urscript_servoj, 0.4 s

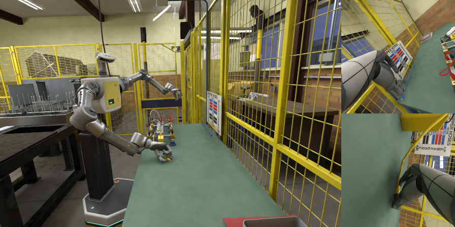R joints 46 64 -91 94 -37 -37 62, 675 -334 856, 69 -45 -57, 56 83 3, 13, tips 16 30 122, 18 71 124, 7 47 81, -11 43 72. L joints 70 105 -104 105 26 30 58, 582 471 1112, 37 -32 -88, -67 56 -48, 12, tips 16 -31 122, 18 -71 124, 7 -47 80, -11 -43 72. Torso joints 790. Base. Camera 944 -1265 1369, -25 94 -22, 97 24 -4
servoj([0.7978, 1.1159, -1.5857, 1.6428, -0.6532, -0.6506, 1.0819]) # right
rq_move(223) # right
set_thumb([0.016, 0.030, 0.122]) # right
set_index([0.018, 0.071, 0.124]) # right
set_middle([0.007, 0.047, 0.081]) # right
set_ring([-0.011, 0.043, 0.072]) # right
servoj([1.2300, 1.8241, -1.8172, 1.8255, 0.4500, 0.5176, 1.0081]) # left
rq_move(225) # left
set_thumb([0.016, -0.031, 0.122]) # left
set_index([0.018, -0.071, 0.124]) # left
set_middle([0.007, -0.047, 0.080]) # left
set_ring([-0.011, -0.043, 0.072]) # left
set_torso([0.790])
set_base([0.000, 0.000, 0.0000])

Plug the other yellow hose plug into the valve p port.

servoj([0.7948, 1.1124, -1.5851, 1.6345, -0.6559, -0.6421, 1.0883]) # right
rq_move(255) # right
set_thumb([0.017, 0.034, 0.122]) # right
set_index([0.019, 0.064, 0.124]) # right
servoj([1.2335, 1.8210, -1.8173, 1.8210, 0.4437, 0.5176, 1.0171]) # left
rq_move(224) # left
set_middle([0.007, -0.047, 0.079]) # left
set_ring([-0.011, -0.043, 0.071]) # left
set_torso([0.789])
